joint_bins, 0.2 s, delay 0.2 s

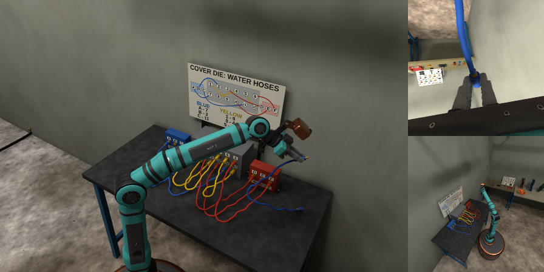R joints 63 -3 76 -25 56 30, 312 -655 446, 3 -83 -56, 100 4 0, 17. Base. Camera -718 -495 1220, 80 19 -57, 22 -97 0

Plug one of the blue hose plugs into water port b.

129 129 111 132 125 117 0 128 128 128
